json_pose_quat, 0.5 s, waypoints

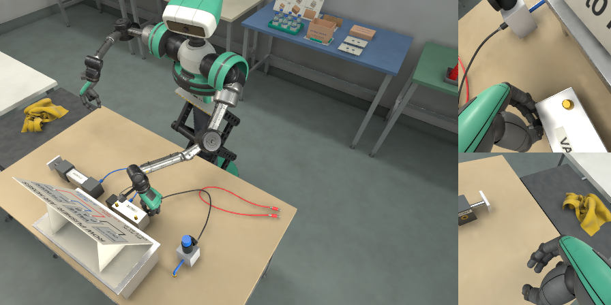R 428 -325 205, -2 43 -90, 63 -70 -34, 25, tips 15 27 124, 24 67 125, 6 67 125, -10 40 66, -22 40 59. L 583 247 48, 14 -32 -94, 27 -90 35, 9, tips 13 -37 123, 24 -61 126, 5 -61 125, -10 -43 56, -22 -42 51. Base. Camera 879 918 1184, -52 -42 -74, -66 75 4
{"right": {"position": [0.428, -0.325, 0.205], "rotation": [0.210, -0.919, -0.327, -0.063], "gripper": 0.025, "thumb": [0.015, 0.027, 0.124], "index": [0.024, 0.067, 0.125], "middle": [0.006, 0.067, 0.125], "ring": [-0.010, 0.040, 0.066], "little": [-0.022, 0.040, 0.059]}, "left": {"position": [0.583, 0.247, 0.048], "rotation": [0.174, 0.973, 0.148, 0.045], "gripper": 0.009, "thumb": [0.013, -0.037, 0.123], "index": [0.024, -0.061, 0.126], "middle": [0.005, -0.061, 0.125], "ring": [-0.010, -0.043, 0.056], "little": [-0.022, -0.042, 0.051]}, "base": [0.000, 0.000, 0.000]}

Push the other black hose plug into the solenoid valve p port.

{"right": {"position": [0.428, -0.324, 0.205], "middle": [0.006, 0.067, 0.126], "ring": [-0.010, 0.041, 0.066], "little": [-0.021, 0.040, 0.059]}, "left": {"position": [0.583, 0.248, 0.049], "rotation": [0.174, 0.973, 0.147, 0.046], "gripper": 0.021, "thumb": [0.013, -0.030, 0.124], "index": [0.024, -0.067, 0.126], "middle": [0.005, -0.069, 0.126], "ring": [-0.010, -0.042, 0.057], "little": [-0.021, -0.042, 0.051]}}
